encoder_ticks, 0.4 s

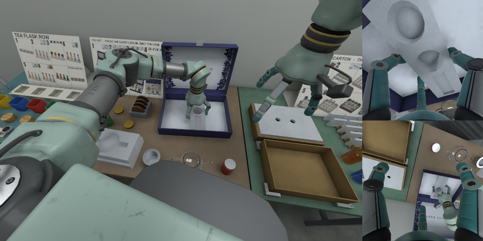R joints 108 29 -83 106 -115 125 126, 440 -105 331, 0 0 -100, 0 100 0, 142, tips 0 -82 147, 71 41 147, -71 41 147. L joints 84 24 -105 75 -116 86 -45, 573 147 38, -1 0 -100, 30 -95 0, 79, tips 0 62 146, 32 -24 145, -32 -24 146. Torso joints 379. Base. Head 22 52. Camera 96 28 606, 56 23 -80, 37 -93 0
3273,2377,1107,3250,742,3475,3476,142,0,-82,147,71,41,147,-71,41,147,3009,2319,855,2906,730,3027,1537,79,0,62,146,32,-24,145,-32,-24,146,379,0,0,2048,2296,2644

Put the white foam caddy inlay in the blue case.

3273,2377,1107,3250,742,3475,3476,142,0,-82,147,71,41,147,-71,41,147,3009,2319,855,2906,731,3027,1537,99,0,72,146,47,-31,146,-47,-30,146,379,0,0,2048,2297,2644
